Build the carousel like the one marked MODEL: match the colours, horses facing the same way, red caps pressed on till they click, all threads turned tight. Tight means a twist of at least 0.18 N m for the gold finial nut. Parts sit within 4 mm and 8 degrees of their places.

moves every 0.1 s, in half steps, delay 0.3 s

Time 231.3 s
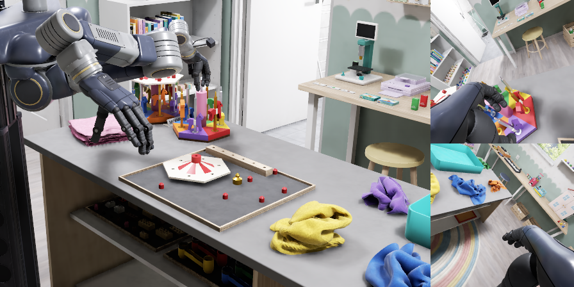C521 R453605537502600500593498463096t515488623i521606624m504606625r487607622l472604602e473579601 L487646788509600497462501407046t515484625i524423625m507423626r490460566l478461560e405624778

L501538396500506506500e506522488
L501538396500506506500e514522486
L501538396500508504500e520522484
L501538396500506504500e530524480
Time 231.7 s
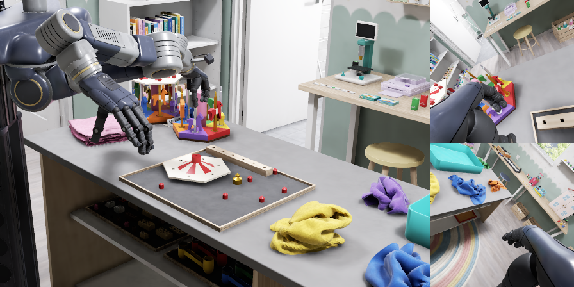C521 R453605537502600500593498463096t515488623i521606624m504606625r487607622l472604602e473579601 L487654764506600498457501409046t515484625i524423625m507423626r490460566l478461560e410629776

L501536396500506504500e538520478
L501538398502508504500e548496485
L501548410502506504500e552474493
L503556428500504504500e544470496
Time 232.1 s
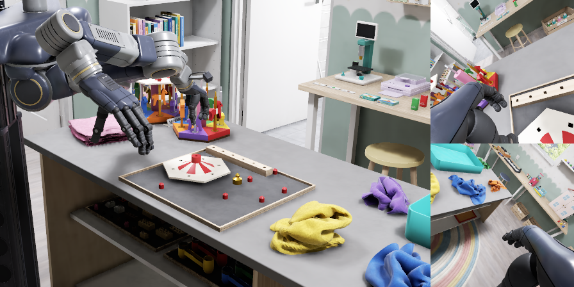C521 R453605537502600500593498463096t515488623i521606624m504606625r487607622l472604602e473579601 L486662741503600499453500412046t515484625i524423625m507423626r490460566l478461560e422634771

L502556456e516490498
L502550480e490508502
L502530494
hold
